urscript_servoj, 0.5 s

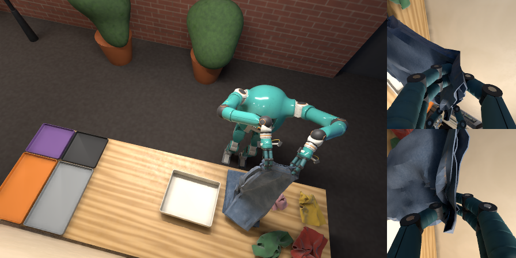R joints 118 49 -55 78 -112 75 -130, 622 -57 1414, 85 26 -45, 47 0 88, 2, tips 0 -11 145, 12 7 147, -12 8 148. L joints 131 60 -82 79 -88 53 45, 623 81 1417, 82 -37 -43, 47 0 88, 0, tips 0 12 146, 12 -5 147, -12 -4 147. Torso joints 483. Base. Camera 1091 -411 2483, -48 -6 -87, -23 97 5
servoj([2.0564, 0.8532, -0.9646, 1.3627, -1.9554, 1.3093, -2.2768]) # right
rq_move(252) # right
set_thumb([0.000, -0.011, 0.145]) # right
set_index([0.012, 0.007, 0.147]) # right
set_middle([-0.012, 0.008, 0.148]) # right
servoj([2.2834, 1.0469, -1.4352, 1.3864, -1.5416, 0.9306, 0.7852]) # left
rq_move(255) # left
set_thumb([0.000, 0.012, 0.146]) # left
set_index([0.012, -0.005, 0.147]) # left
set_middle([-0.012, -0.004, 0.147]) # left
set_torso([0.483])
set_base([0.000, 0.000, 0.0000])

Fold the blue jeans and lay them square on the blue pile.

servoj([2.0145, 0.9285, -0.9487, 1.5698, -1.9103, 1.3891, -2.1482]) # right
rq_move(255) # right
set_thumb([0.000, 0.014, 0.132]) # right
set_index([0.012, -0.015, 0.135]) # right
set_middle([-0.012, -0.015, 0.136]) # right
servoj([2.2880, 1.1385, -1.4403, 1.6070, -1.5640, 0.9721, 0.9333]) # left
set_thumb([0.000, -0.016, 0.130]) # left
set_index([0.012, 0.016, 0.135]) # left
set_middle([-0.012, 0.017, 0.135]) # left
